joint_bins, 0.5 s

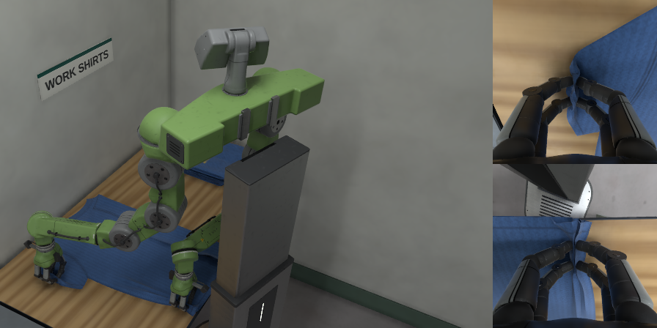R joints -96 -6 16 83 143 113 129, 44 154 814, 0 0 -100, -34 94 0, 1, tips 18 -9 145, 18 8 144, -18 8 144, -18 -9 144. L joints 32 -1 33 53 148 103 -133, 437 419 813, 0 0 -100, 35 -94 0, 0, tips 18 7 144, 18 -9 144, -18 -9 144, -18 7 143. Torso joints 829. Base. Camera -750 842 2195, 52 -61 -59, -72 -69 9

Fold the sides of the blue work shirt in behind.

128 124 131 133 125 134 125 0 128 128 128 128 128 128 128 128 128 128 128 128 124 117 143 138 118 149 122 0 128 128 128 128 128 128 128 128 128 128 128 128 128 128 128 128
